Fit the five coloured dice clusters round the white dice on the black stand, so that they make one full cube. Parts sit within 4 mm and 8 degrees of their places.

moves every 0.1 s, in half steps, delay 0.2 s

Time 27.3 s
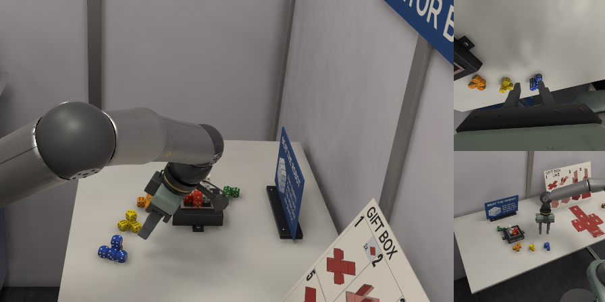C529 R480693516456589512477502403037e464603439

R490508493
hold
R500502500
hold
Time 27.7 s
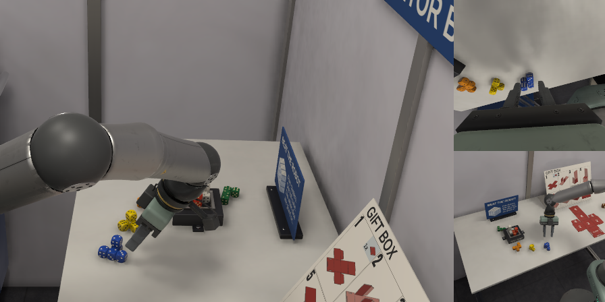C529 R476696512451586514473500404037e464605434

hold
R496514502
R488528503
R480536505e512516501
R478540504e512518501
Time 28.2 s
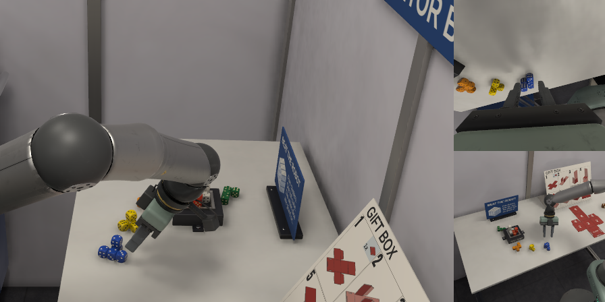C529 R476697512451586514473500404037e464605434

R481536502e511514504
R484524503e506508504
R490514502e503506503
R496508502
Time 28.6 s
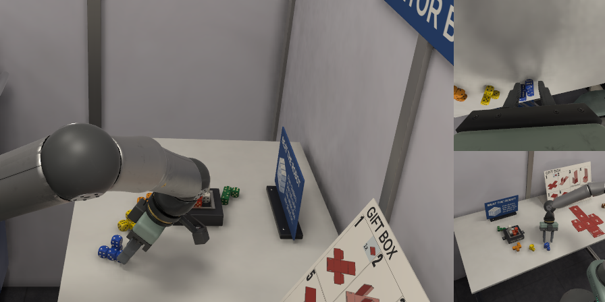C529 R471706513451586514473500404037e467609435

hold
hold
R500500500498500501474
hold
